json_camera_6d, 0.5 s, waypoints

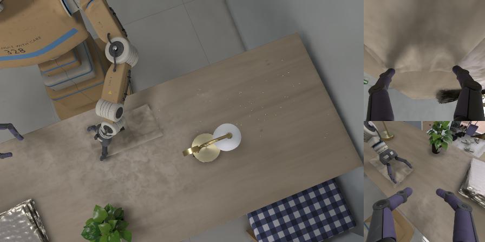R -593 87 957, 62 48 63, -51 85 -14, 50, tips 0 -33 146, 0 33 146. L -370 99 1167, -52 39 76, 45 88 -15, 124, tips 0 69 146, 0 -72 146. Camera 1937, 0 -17 -99
{"right": {"position": [-0.593, 0.087, 0.957], "rotation": [0.600, 0.229, -0.766, -0.507, 0.850, -0.144], "gripper": 0.050, "thumb": [0.000, -0.033, 0.146], "index": [0.000, 0.033, 0.146]}, "left": {"position": [-0.370, 0.099, 1.167], "rotation": [0.731, -0.264, 0.629, 0.445, 0.883, -0.147], "gripper": 0.124, "thumb": [0.000, 0.069, 0.146], "index": [0.000, -0.072, 0.146]}}

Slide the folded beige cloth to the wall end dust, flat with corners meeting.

{"right": {"position": [-0.594, 0.087, 0.957], "rotation": [0.600, 0.229, -0.767, -0.507, 0.850, -0.143], "gripper": 0.050, "thumb": [0.000, -0.034, 0.146], "index": [0.000, 0.033, 0.146]}, "left": {"position": [-0.361, 0.050, 1.115], "rotation": [0.731, -0.264, 0.629, 0.445, 0.883, -0.147], "gripper": 0.119, "thumb": [0.000, 0.068, 0.146], "index": [0.000, -0.068, 0.147]}}
